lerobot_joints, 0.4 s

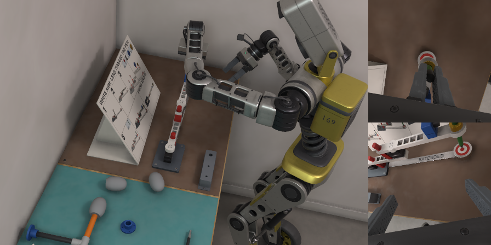R joints 25 21 -24 136 -132 96 -156, 383 -47 1009, 40 60 -69, 60 -74 -29, 108. L joints 88 14 -82 72 88 -81 -9, 538 -8 1005, 11 -24 -96, -91 -40 -1, 11. Torso joints 429. Base. Camera -270 1448 2219, 35 -64 -68, -82 -56 10
{"right_j1.pos": 24.8, "right_j2.pos": 20.9, "right_j3.pos": -24.0, "right_j4.pos": 136.2, "right_j5.pos": -132.1, "right_j6.pos": 95.8, "right_j7.pos": -155.6, "right_grip.pos": 98, "left_j1.pos": 88.1, "left_j2.pos": 13.7, "left_j3.pos": -82.2, "left_j4.pos": 71.7, "left_j5.pos": 87.7, "left_j6.pos": -81.2, "left_j7.pos": -8.6, "left_grip.pos": 10, "t1.pos": 429.0, "forward.pos": 0.0, "left.pos": 0.0, "turn_left.pos": 0.0}

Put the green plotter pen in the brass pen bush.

{"right_j1.pos": 24.8, "right_j2.pos": 20.9, "right_j3.pos": -24.0, "right_j4.pos": 136.2, "right_j5.pos": -132.1, "right_j6.pos": 95.8, "right_j7.pos": -155.6, "right_grip.pos": 98, "left_j1.pos": 87.8, "left_j2.pos": 13.7, "left_j3.pos": -82.4, "left_j4.pos": 71.8, "left_j5.pos": 87.4, "left_j6.pos": -80.8, "left_j7.pos": -8.5, "left_grip.pos": 0, "t1.pos": 429.0, "forward.pos": 0.0, "left.pos": 0.1, "turn_left.pos": 0.0}
